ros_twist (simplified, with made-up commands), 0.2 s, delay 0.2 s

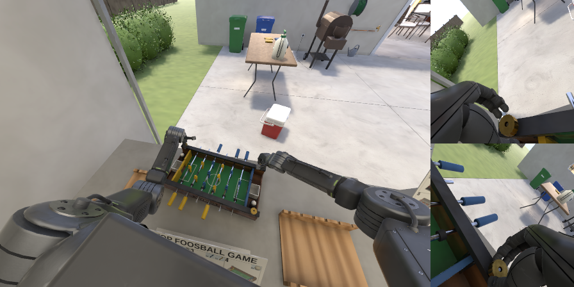R 604 -44 100, -1 0 -100, 93 38 0, 18, tips 12 23 104, 20 52 105, 5 54 105, -8 36 47, -18 36 43. L 588 405 104, -1 -2 -100, -86 -50 2, 38, tips 12 -14 105, 20 -65 105, 5 -65 106, -8 -34 52, -18 -33 47. Base. Camera 128 31 748, 62 24 -75, 36 -93 0

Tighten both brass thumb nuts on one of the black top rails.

right_twist: {linear: {x: 0.000, y: 0.000, z: 0.000}, angular: {x: 0.00, y: 0.00, z: 0.00}}
right_gripper: {position: 0.003}
right_thumb: {thumb_x: 0.000, thumb_y: 0.000, thumb_z: 0.000}
right_index: {index_x: 0.000, index_y: 0.000, index_z: 0.000}
right_middle: {middle_x: 0.000, middle_y: 0.000, middle_z: 0.000}
right_ring: {ring_x: 0.000, ring_y: 0.000, ring_z: 0.000}
right_little: {little_x: 0.000, little_y: 0.000, little_z: 0.000}
left_twist: {linear: {x: 0.003, y: 0.002, z: -0.005}, angular: {x: 0.01, y: 0.00, z: 1.93}}
left_gripper: {position: 0.038}
left_thumb: {thumb_x: 0.000, thumb_y: 0.000, thumb_z: 0.000}
left_index: {index_x: 0.000, index_y: 0.000, index_z: 0.000}
left_middle: {middle_x: 0.000, middle_y: 0.000, middle_z: 0.000}
left_ring: {ring_x: 0.000, ring_y: 0.000, ring_z: 0.000}
left_little: {little_x: 0.000, little_y: 0.000, little_z: 0.000}
cmd_vel: {linear: {x: 0.000, y: 0.000}, angular: {z: 0.00}}
